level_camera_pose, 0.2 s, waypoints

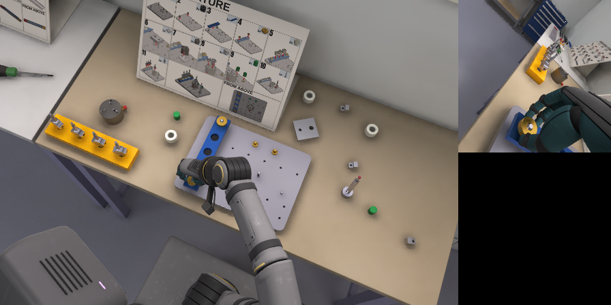R -82 1065 359, 0 100 0, -82 0 57, 18, tips 11 24 104, 21 55 105, 4 54 105. Base. Camera 1126, 1 93 38, 100 -1 0
R480766340500600500418500557018t500500500i500500500m500500500 B500500500

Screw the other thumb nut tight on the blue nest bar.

R479766340500600500448500586003t508539478i496476488m500487494
